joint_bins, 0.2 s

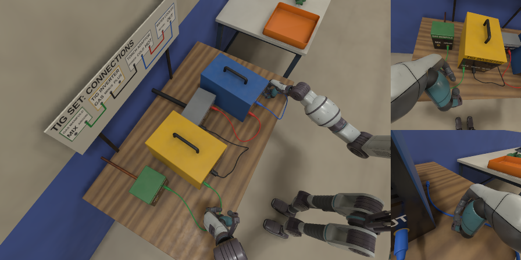R joints 6 21 17 101 15 -58 53, 622 -518 0, 41 29 -87, 59 -81 0, 0, tips 24 47 134, 28 65 136, 9 54 87. L joints 45 71 -37 117 85 -71 66, 553 292 274, -29 -60 -75, -86 -18 48, 11, tips 24 -36 133, 26 -81 135, 9 -54 93. Torso joints 561. Base. Camera 648 390 1211, 19 -35 -92, -88 -48 0

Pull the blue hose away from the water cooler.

127 133 131 129 135 127 125 1 130 137 122 130 121 122 128 128 126 128 128 128 128 128 128 128 25 128 128 128 128 128 128 128 128 128 128 128 128 128
